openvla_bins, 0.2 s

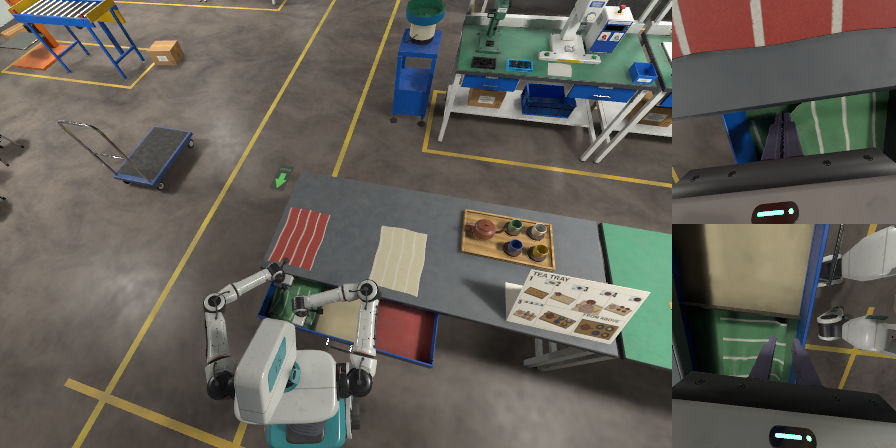R -145 464 1472, 3 50 87, -30 83 -47, 30. L -269 346 1651, 9 48 87, 96 20 -21, 2. Base. Camera 2284, -8 -51 -85

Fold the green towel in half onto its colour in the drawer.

128 128 128 128 128 128 59 125 131 125 128 128 128 0 128 128 128
